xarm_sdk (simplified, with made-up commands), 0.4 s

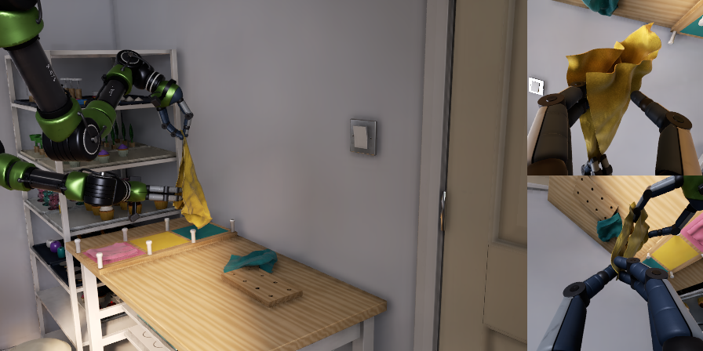R 575 21 1193, 31 -17 -93, -62 71 -34, 0, tips 0 -3 145, 12 7 148, -12 11 146. L 536 25 1018, 97 -16 -19, 13 98 -15, 43, tips 0 31 145, 12 -30 147, -12 -30 146. Base. Camera -134 -1303 1383, 59 78 -21, 80 -60 -3
right.set_servo_cartesian([575.4, 20.8, 1192.9, -160.2, 6.8, -136.1])
right.set_gripper_position(0)
right.move_thumb(0.0, -3.4, 145.3)
right.move_index(11.5, 6.9, 147.7)
right.move_middle(-11.5, 10.5, 146.4)
left.set_servo_cartesian([536.4, 25.5, 1017.7, -141.4, 75.7, -149.9])
left.set_gripper_position(291)
left.move_thumb(0.0, 30.7, 145.1)
left.move_index(11.5, -29.5, 146.7)
left.move_middle(-11.5, -29.6, 146.4)
base.move(0.0, 0.0, 0.0)

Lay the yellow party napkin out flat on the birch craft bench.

right.set_servo_cartesian([575.4, 20.9, 1192.9, -160.2, 6.8, -136.1])
right.move_thumb(0.0, 2.7, 142.5)
right.move_index(11.5, -1.2, 144.5)
right.move_middle(-11.5, 8.3, 145.3)
left.set_servo_cartesian([534.4, 25.4, 1014.1, -143.3, 76.3, -150.7])
left.set_gripper_position(292)
left.move_thumb(0.0, 30.9, 145.2)
left.move_index(11.5, -29.9, 146.8)
left.move_middle(-11.5, -30.4, 146.5)
